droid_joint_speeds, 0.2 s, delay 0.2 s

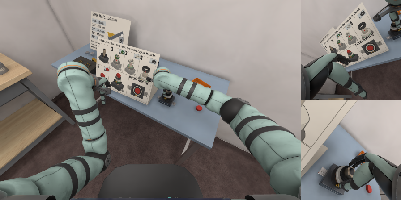R joints 59 23 -57 81 65 -122 140, 550 -102 948, 1 1 -100, 76 -66 0, 52, tips 13 7 105, 18 72 105, 3 72 105. L joints 28 -8 6 129 56 -156 62, 432 194 1064, 0 0 -100, -100 0 0, 81, tips 13 10 103, 18 -89 104, 3 -90 105. Torso joints 340. Base. Head 0 50. Camera 91 1 1463, 61 0 -79, 0 -100 0

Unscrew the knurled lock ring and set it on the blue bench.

[0.00, 0.00, 0.00, -0.01, 0.00, 0.00, 0.00, 0.40, 0.000, 0.015, 0.000, 0.000, -0.016, 0.000, 0.000, -0.018, 0.000, 0.00, 0.00, 0.00, 0.00, 0.00, 0.00, 0.00, 0.00, 0.000, 0.000, 0.000, 0.000, 0.000, 0.000, 0.000, 0.000, 0.000, 0.000, 0.000, 0.000, 0.00, 0.00, 0.00]
